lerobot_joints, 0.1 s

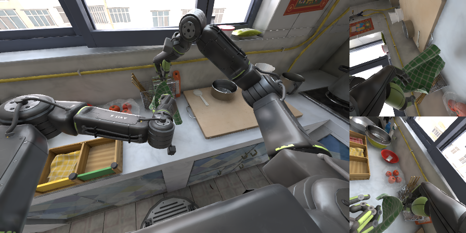R joints 84 31 -55 89 77 -85 9, 551 -94 330, 1 0 -100, 72 69 1, 0, tips 15 42 126, 25 48 125, 7 49 126, -10 43 56, -22 42 51. L joints 91 9 -100 119 16 -94 26, 474 -50 253, 82 40 -41, -44 90 0, 33, tips 15 -22 125, 24 -71 126, 6 -71 126, -10 -40 66, -22 -39 59. Torso joints 412. Base. Head -15 48. Camera 100 -22 599, 64 -17 -74, -26 -97 0
{"right_j1.pos": 84.1, "right_j2.pos": 31.0, "right_j3.pos": -54.7, "right_j4.pos": 89.0, "right_j5.pos": 76.7, "right_j6.pos": -85.2, "right_j7.pos": 8.8, "right_grip.pos": 0, "right_thumb_x.pos": 14.9, "right_thumb_y.pos": 41.9, "right_thumb_z.pos": 125.7, "right_index_x.pos": 24.9, "right_index_y.pos": 48.3, "right_index_z.pos": 125.0, "right_middle_x.pos": 7.3, "right_middle_y.pos": 49.4, "right_middle_z.pos": 126.3, "right_ring_x.pos": -9.9, "right_ring_y.pos": 43.0, "right_ring_z.pos": 55.8, "right_little_x.pos": -22.1, "right_little_y.pos": 42.0, "right_little_z.pos": 50.8, "left_j1.pos": 91.0, "left_j2.pos": 8.6, "left_j3.pos": -99.6, "left_j4.pos": 119.4, "left_j5.pos": 16.0, "left_j6.pos": -94.1, "left_j7.pos": 25.8, "left_grip.pos": 35, "left_thumb_x.pos": 15.0, "left_thumb_y.pos": -22.4, "left_thumb_z.pos": 124.5, "left_index_x.pos": 23.6, "left_index_y.pos": -70.8, "left_index_z.pos": 125.8, "left_middle_x.pos": 6.3, "left_middle_y.pos": -70.9, "left_middle_z.pos": 125.5, "left_ring_x.pos": -10.0, "left_ring_y.pos": -39.8, "left_ring_z.pos": 66.4, "left_little_x.pos": -21.5, "left_little_y.pos": -39.2, "left_little_z.pos": 59.3, "t1.pos": 412.3, "forward.pos": 0.0, "left.pos": 0.0, "turn_left.pos": 0.0, "pan.pos": -15.0, "tilt.pos": 48.0}

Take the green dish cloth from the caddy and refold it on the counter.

{"right_j1.pos": 84.1, "right_j2.pos": 31.0, "right_j3.pos": -54.7, "right_j4.pos": 89.0, "right_j5.pos": 76.6, "right_j6.pos": -85.2, "right_j7.pos": 8.8, "right_grip.pos": 0, "right_thumb_x.pos": 17.5, "right_thumb_y.pos": 68.9, "right_thumb_z.pos": 115.0, "right_index_x.pos": 20.0, "right_index_y.pos": 37.7, "right_index_z.pos": 120.4, "right_middle_x.pos": 4.8, "right_middle_y.pos": 37.7, "right_middle_z.pos": 119.5, "right_ring_x.pos": -10.0, "right_ring_y.pos": 43.3, "right_ring_z.pos": 55.7, "right_little_x.pos": -21.4, "right_little_y.pos": 41.2, "right_little_z.pos": 51.4, "left_j1.pos": 91.1, "left_j2.pos": 8.7, "left_j3.pos": -99.5, "left_j4.pos": 119.2, "left_j5.pos": 16.0, "left_j6.pos": -93.8, "left_j7.pos": 25.7, "left_grip.pos": 35, "left_thumb_x.pos": 15.1, "left_thumb_y.pos": -22.9, "left_thumb_z.pos": 124.0, "left_index_x.pos": 23.4, "left_index_y.pos": -71.1, "left_index_z.pos": 126.0, "left_middle_x.pos": 6.1, "left_middle_y.pos": -71.2, "left_middle_z.pos": 125.8, "left_ring_x.pos": -10.0, "left_ring_y.pos": -39.9, "left_ring_z.pos": 66.5, "left_little_x.pos": -21.3, "left_little_y.pos": -39.2, "left_little_z.pos": 59.2, "t1.pos": 412.3, "forward.pos": -0.1, "left.pos": 0.2, "turn_left.pos": 0.0, "pan.pos": -15.1, "tilt.pos": 47.9}
